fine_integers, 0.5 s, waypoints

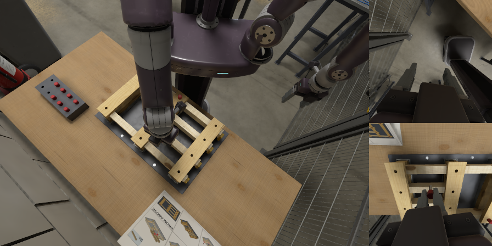R 407 -130 182, 1 -1 -100, -44 -90 1, 16. L 188 404 156, 0 0 -100, -20 -98 0, 69. Base. Camera 562 -85 768, -36 4 -93, -6 100 7
40693,-13023,18224,30540,-7002,120,1647,18844,40408,15565,31234,-3209,-45,6925,0,0,0

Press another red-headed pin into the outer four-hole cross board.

31883,5974,18981,29947,-9588,-61,46,18809,40451,15554,31232,-3208,-47,6925,-11,-4,5
